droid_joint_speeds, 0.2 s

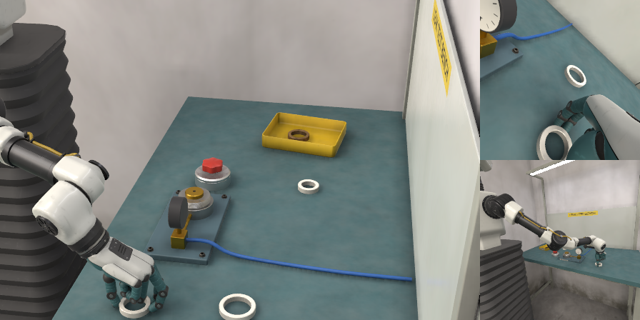R joints 26 42 50 58 -53 -37, 488 -578 865, 0 0 -100, 100 6 0, 50, tips 15 13 124, 24 78 125, 6 79 125, -10 40 59, -21 40 54. Torso joints 452. Base. Camera 805 -1518 1679, -12 87 -48, 99 14 0

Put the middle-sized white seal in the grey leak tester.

[-0.10, 0.07, 0.24, -0.01, -0.08, 0.18, 0.63, 0.000, 0.000, 0.000, 0.000, 0.000, 0.000, 0.000, 0.000, 0.000, 0.000, 0.005, -0.003, -0.005, 0.001, -0.006, 0.000, 0.000, 0.000, 0.00]
